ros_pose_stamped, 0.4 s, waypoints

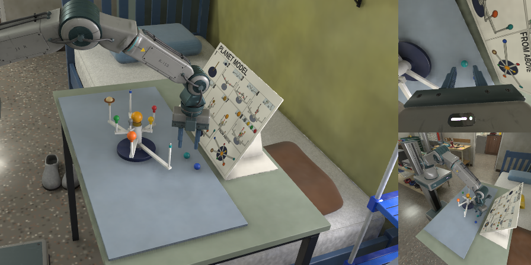R 715 -77 64, -1 0 -100, 94 -33 -1, 39. Base. Camera 327 -1138 865, 31 77 -56, 95 -31 9
pose: {position: {x: 0.7151, y: -0.0767, z: 0.0638}, orientation: {x: -0.815, y: -0.580, z: 0.004, w: 0.004}}
gripper: {position: 0.0387}
base: {forward: 0.0000, left: 0.0000, turn_left: 0.000}

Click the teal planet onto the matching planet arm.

pose: {position: {x: 0.7146, y: -0.0756, z: 0.0246}, orientation: {x: -0.815, y: -0.579, z: 0.003, w: 0.002}}
